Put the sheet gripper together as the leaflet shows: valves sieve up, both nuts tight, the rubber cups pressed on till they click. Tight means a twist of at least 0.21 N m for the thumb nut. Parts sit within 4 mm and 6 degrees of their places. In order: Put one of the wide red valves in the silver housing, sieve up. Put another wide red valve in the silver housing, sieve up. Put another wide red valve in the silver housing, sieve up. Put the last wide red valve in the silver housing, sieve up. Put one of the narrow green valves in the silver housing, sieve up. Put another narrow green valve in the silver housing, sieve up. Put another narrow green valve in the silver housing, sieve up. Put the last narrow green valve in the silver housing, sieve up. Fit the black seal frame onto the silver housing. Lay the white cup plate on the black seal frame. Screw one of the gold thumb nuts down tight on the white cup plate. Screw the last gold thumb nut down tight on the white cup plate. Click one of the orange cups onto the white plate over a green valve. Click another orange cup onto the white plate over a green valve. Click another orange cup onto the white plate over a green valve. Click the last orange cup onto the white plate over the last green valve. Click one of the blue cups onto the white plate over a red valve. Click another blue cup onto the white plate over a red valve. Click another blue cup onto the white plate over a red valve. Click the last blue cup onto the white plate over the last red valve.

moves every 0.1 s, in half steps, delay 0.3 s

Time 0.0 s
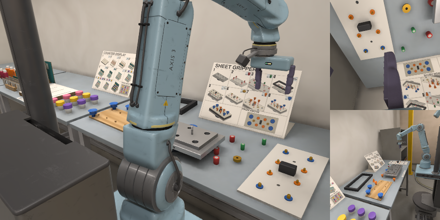C521 R566554430500600500424500565072e504481382

hold
R493516503500492500500
R482540509500478500460
R468564515500464500460
R460584516500454500465
R456592519501448498500
R455596520501446498500
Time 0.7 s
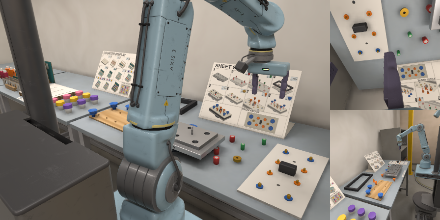C521 R564560431500600499417500556060e504482383

R453596519500448500500
R453596519500448500500
R456594519500454500500
R456594519501462498500
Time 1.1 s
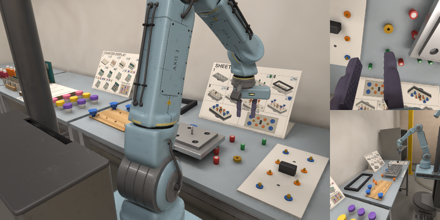C521 R555578435500600500403500525030e505483387

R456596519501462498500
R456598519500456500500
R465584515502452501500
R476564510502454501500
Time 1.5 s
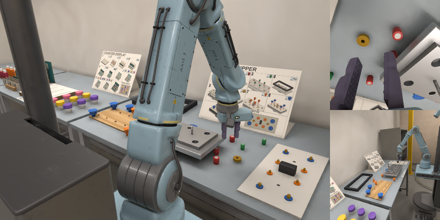C521 R544602439500600500401500487030e510487398

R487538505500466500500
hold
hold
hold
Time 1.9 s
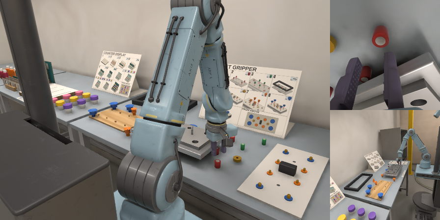C521 R537618442500600500411499454030e517494409

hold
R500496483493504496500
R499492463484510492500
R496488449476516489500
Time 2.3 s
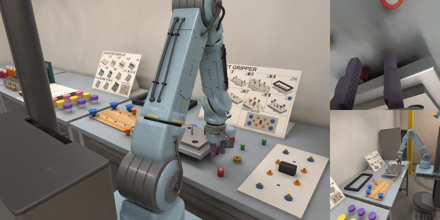C521 R537619442500600500413500451031e518495411

R498488443471520485500
R498498453473518486500
R500508468478514490500
R500508486486508495500
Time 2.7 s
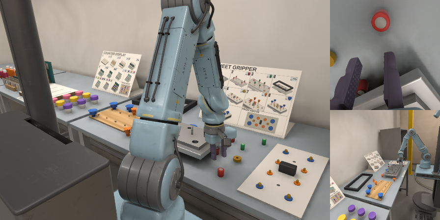C521 R537617436504599489409499457031e511494412

R499502494494502498500
hold
hold
R501514496
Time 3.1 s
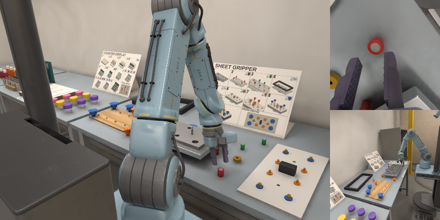C521 R536618428509596473405500467030e505495417

R501526488
R503528488
R504524491
R505516496
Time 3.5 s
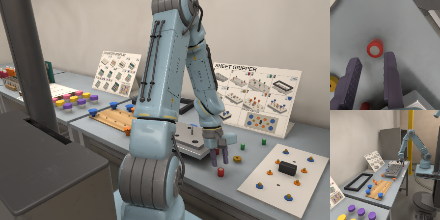C521 R536620427510596472406500467030e505496418

R504506501
hold
hold
R500500500500500500487
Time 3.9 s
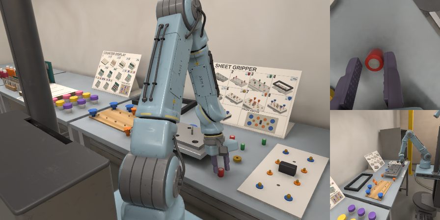C521 R537624426510596472406500467031e508499422

hold
hold
hold
hold
R500500500500500500495
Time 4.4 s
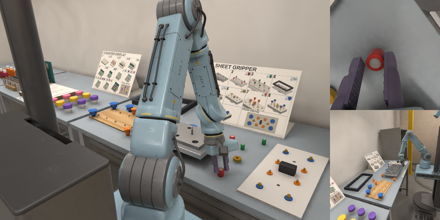C521 R537624426510596472406500467027e508499422

hold
hold
R498474506
R493448517500502500500e473470465
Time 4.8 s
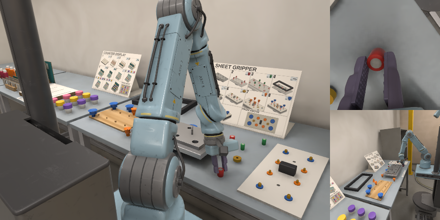C521 R537624426510596472406500467021e508499422

R481430531500506500500
R469426549500510500500
R459438564500512500500
R452458578499512502500
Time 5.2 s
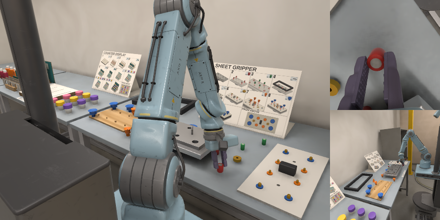C521 R537618427510596472405500468021e505496418

R445472588499512502500
R444484586499510502500
R458502566500510500500
R475518541500510500500
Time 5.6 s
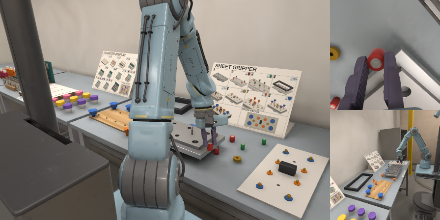C521 R529605441507596472403500476021e498492413

R489514519
hold
R500500500
R500500500
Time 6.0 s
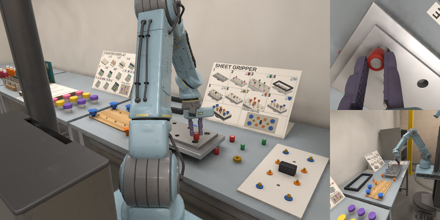C521 R520605455505595471401500483021e494496420

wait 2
R499500497
hold
R499502497
R501506498
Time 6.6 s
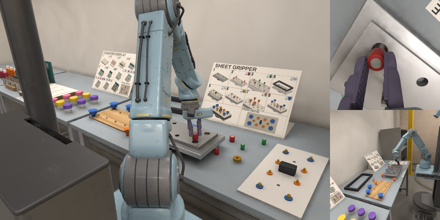C521 R519605456505596471401500484021e494496421

R500510500
R500516500
R500518500
R500516500
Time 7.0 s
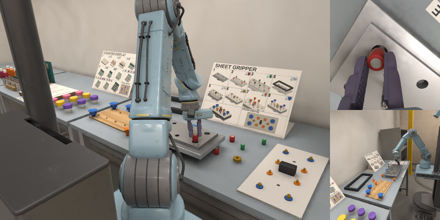C521 R519606456505596471401500484021e494496421

R500512500
R500508500500500500510
R498502499
R496500499
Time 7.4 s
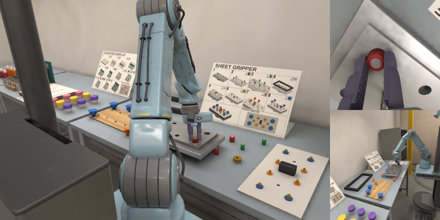C521 R519610456505595471401500484021e495498423

R496500499
hold
hold
hold
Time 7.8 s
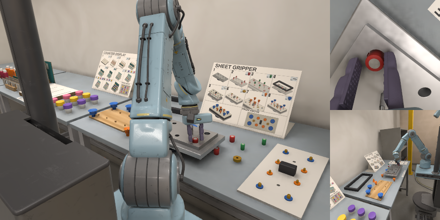C521 R519610456505595471401500484031e495498424

hold
R503484502506494502500
R512468508514486505500
R537472520528472509500
R566486535536460515500
R585496543536462515500
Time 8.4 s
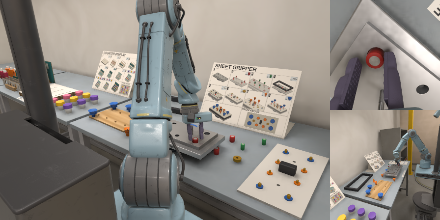C521 R519609456505596472402500482031e495497422

R591500544533468512500e579510491
R591504544527472514500
R592508546524472514500
R588512541525470517500
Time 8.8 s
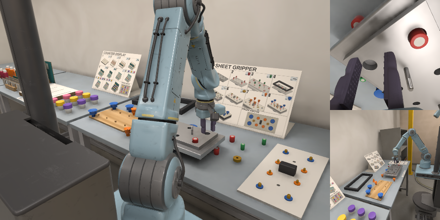C521 R534605463499600498410498456031e506494415

R580516539526468522500
R576528537527462528500
R572542537532456531500
R554550527530460530500
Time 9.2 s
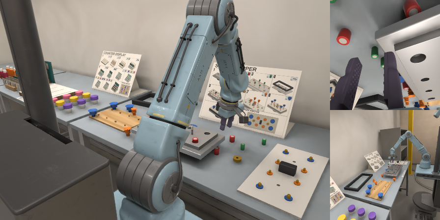C521 R552607472485598515423498436031e526500414

R529550515520472523500
R510536507510486514500
R503514502504496505500
hold
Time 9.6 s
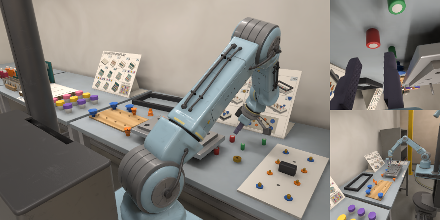C521 R565616479460588526445500416031e553517410

hold
R488510507
R478518511
R477522516
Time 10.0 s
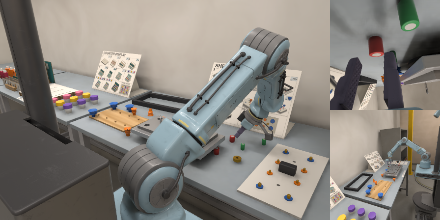C521 R566619479455585527449500414031e559524410

R485522514
R494514508
R499506504
hold
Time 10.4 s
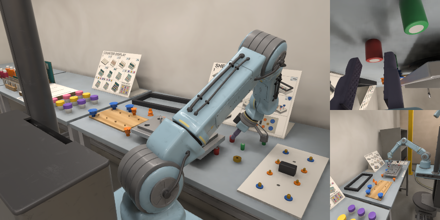C521 R562623482455585527448500414031e559525412

hold
R500500500500500500487
hold
hold
hold
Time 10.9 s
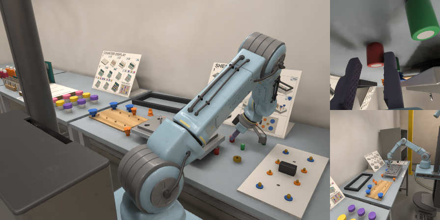C521 R562624483455585527448500414031e559527413

R500500500500500500495
hold
hold
hold
